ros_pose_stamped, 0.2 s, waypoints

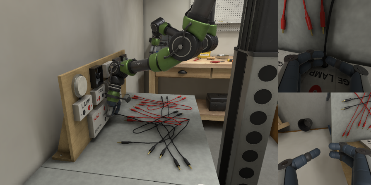R 381 -460 1055, 20 0 -98, 0 100 0, 19, tips 0 -19 129, 12 18 131, -12 18 131. L 517 58 838, 14 -26 -96, 9 96 -25, 3, tips 0 10 127, 12 -10 129, -12 -10 131. Base. Camera 225 874 1252, 18 -93 -33, -98 -18 -2
right_pose: {position: {x: 0.3811, y: -0.4605, z: 1.0548}, orientation: {x: 0.001, y: 0.995, z: 0.000, w: 0.102}}
right_gripper: {position: 0.0192}
right_thumb: {thumb_x: 0.0000, thumb_y: -0.0186, thumb_z: 0.1292}
right_index: {index_x: 0.0115, index_y: 0.0177, index_z: 0.1308}
right_middle: {middle_x: -0.0115, middle_y: 0.0177, middle_z: 0.1308}
left_pose: {position: {x: 0.5168, y: 0.0576, z: 0.8383}, orientation: {x: 0.036, y: 0.988, z: -0.128, w: 0.076}}
left_gripper: {position: 0.0030}
left_thumb: {thumb_x: 0.0000, thumb_y: 0.0105, thumb_z: 0.1269}
left_index: {index_x: 0.0115, index_y: -0.0097, index_z: 0.1295}
left_middle: {middle_x: -0.0115, middle_y: -0.0096, middle_z: 0.1307}
base: {forward: 0.0000, left: 0.0000, turn_left: 0.000}

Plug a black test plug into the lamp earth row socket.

right_pose: {position: {x: 0.3830, y: -0.4597, z: 1.0543}, orientation: {x: 0.004, y: 0.994, z: 0.003, w: 0.106}}
right_gripper: {position: 0.0196}
right_thumb: {thumb_x: 0.0000, thumb_y: -0.0188, thumb_z: 0.1293}
right_index: {index_x: 0.0115, index_y: 0.0180, index_z: 0.1310}
right_middle: {middle_x: -0.0115, middle_y: 0.0180, middle_z: 0.1310}
left_pose: {position: {x: 0.5270, y: 0.0574, z: 0.8403}, orientation: {x: 0.034, y: 0.988, z: -0.129, w: 0.079}}
left_gripper: {position: 0.0000}
left_thumb: {thumb_x: 0.0000, thumb_y: -0.0032, thumb_z: 0.1177}
left_index: {index_x: 0.0115, index_y: 0.0015, index_z: 0.1224}
left_middle: {middle_x: -0.0115, middle_y: 0.0054, middle_z: 0.1214}
base: {forward: -0.0002, left: 0.0000, turn_left: 0.000}
